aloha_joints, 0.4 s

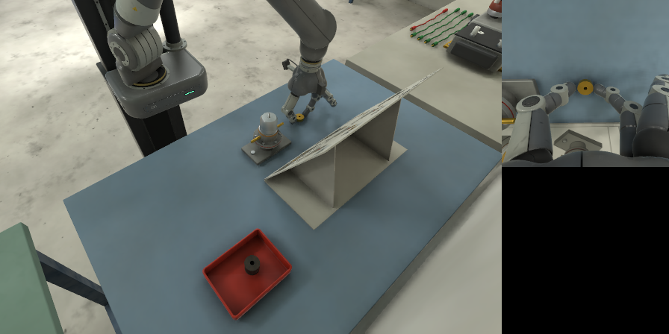R joints -23 27 26 109 -31 55 -46, 420 361 25, 0 0 -100, 0 100 0, 32, tips 0 -30 175, 30 120 161, 0 25 177, -30 122 160. Torso joints 668. Camera 878 -164 631, -49 35 -80, 57 82 1
[-0.409, 0.478, 0.458, 1.904, -0.537, 0.960, -0.809, 0.21, 0.000, -0.030, 0.175, 0.030, 0.120, 0.161, 0.000, 0.025, 0.177, -0.030, 0.122, 0.160, 0.668]

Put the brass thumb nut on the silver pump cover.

[-0.411, 0.482, 0.456, 1.905, -0.538, 0.954, -0.805, 0.24, 0.000, -0.031, 0.176, 0.030, 0.126, 0.156, 0.000, 0.029, 0.177, -0.030, 0.125, 0.157, 0.668]
